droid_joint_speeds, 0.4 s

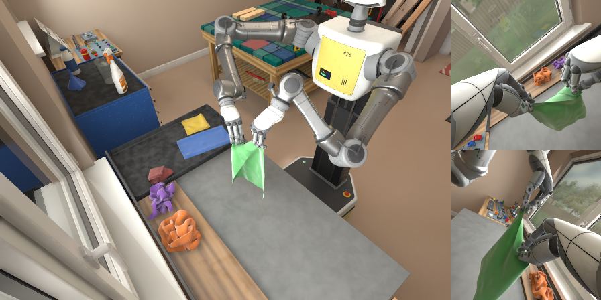R joints 86 57 -99 109 61 -3 30, 673 -27 307, 17 38 -91, 38 82 42, 0, tips 17 43 135, 26 55 136, 6 55 137, -11 51 131. L joints 57 22 -29 113 27 -116 52, 666 96 383, 3 0 -100, -100 0 -3, 0, tips 17 -42 135, 26 -54 136, 7 -54 136, -11 -51 132. Torso joints 792. Base. Camera 1138 607 1061, -37 -59 -72, -81 59 -7

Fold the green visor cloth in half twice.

[-0.36, 0.00, 0.52, 0.11, -0.36, -0.59, 0.33, 0.99, 0.000, 0.000, 0.000, 0.000, 0.000, 0.000, 0.000, 0.000, 0.000, 0.000, 0.000, 0.000, 0.04, 0.08, -0.07, 0.01, 0.10, 0.04, 0.10, 1.00, 0.000, 0.000, 0.000, 0.000, 0.000, 0.000, 0.000, 0.000, 0.000, 0.000, 0.000, 0.000, -0.002, 0.000, 0.000, 0.000]
